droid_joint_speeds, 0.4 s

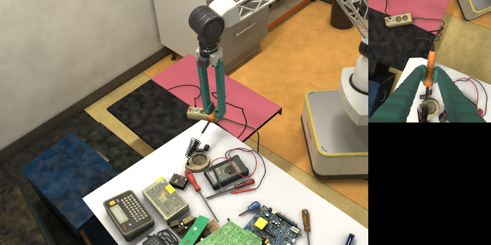R joints -31 33 67 -1 82 -29, 858 473 136, -2 -3 -100, -87 50 0, 20. Torso joints 155. Camera 819 1597 1275, 10 -68 -73, -99 -4 -10

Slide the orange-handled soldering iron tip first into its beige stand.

[-0.02, 0.05, -0.08, -0.01, 0.04, 0.02, 1.00, 0.000]
